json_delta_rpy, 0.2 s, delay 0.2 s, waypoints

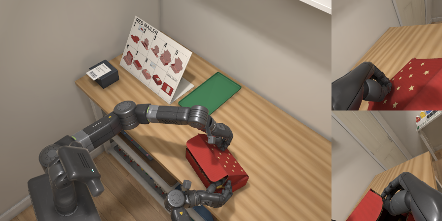R 605 -109 926, 92 35 -18, 36 -93 1, 0, tips 15 37 124, 21 52 125, 4 52 124, -12 50 122, -27 50 109. L 676 26 938, -4 -13 -99, -96 27 0, 0, tips 14 -47 122, 20 -52 126, 5 -49 124, -13 -51 122, -28 -53 109. Base. Camera 148 -468 2045, 30 55 -78, 88 -48 -1

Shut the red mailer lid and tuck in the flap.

{"right": {"position": {"x": -24.4, "y": -10.9, "z": 7.7}, "rotation": {"roll": 0.1, "pitch": 0.0, "yaw": 0.1}, "grip": 0.15, "thumb": {"thumb_x": -0.1, "thumb_y": -6.5, "thumb_z": 0.3}, "index": {"index_x": -0.3, "index_y": 8.8, "index_z": 0.1}, "middle": {"middle_x": 0.0, "middle_y": 8.3, "middle_z": 1.0}, "ring": {"ring_x": 0.1, "ring_y": 10.1, "ring_z": -1.1}, "little": {"little_x": 0.0, "little_y": 10.8, "little_z": -0.1}}, "left": {"position": {"x": -3.2, "y": 0.3, "z": 0.3}, "thumb": {"thumb_x": 4.6, "thumb_y": -25.1, "thumb_z": -14.1}, "index": {"index_x": -0.6, "index_y": 19.2, "index_z": -9.0}, "middle": {"middle_x": 0.1, "middle_y": 7.3, "middle_z": -3.8}, "ring": {"ring_x": 0.0, "ring_y": -0.6, "ring_z": 0.0}, "little": {"little_x": 0.1, "little_y": -0.5, "little_z": 0.0}}, "base": {"forward": -0.1, "left": -0.1, "turn_left": 0.0}}
